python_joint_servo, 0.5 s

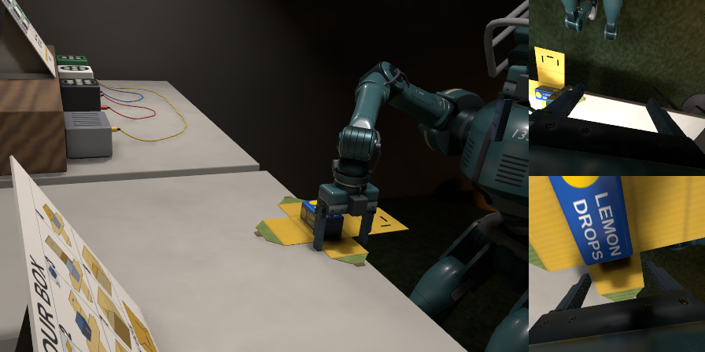R joints 113 -6 -126 57 -49 74 141, 535 37 12, 1 0 -100, -100 1 -1, 96. L joints -14 138 48 101 142 -100 43, 342 237 273, 0 0 -100, 0 100 0, 110. Torso joints 255. Base. Camera 1059 760 474, -40 -85 -36, -92 39 9
right.servo_j([1.973, -0.112, -2.196, 1.003, -0.851, 1.288, 2.463])
right.gripper.move(0.096)
left.servo_j([-0.236, 2.408, 0.832, 1.760, 2.470, -1.753, 0.745])
left.gripper.move(0.110)
torso.move(0.255)
base.move(0.000, 0.000, 0.000)

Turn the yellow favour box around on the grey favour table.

right.servo_j([1.993, -0.062, -2.195, 1.034, -0.854, 1.304, 2.430])
right.gripper.move(0.090)
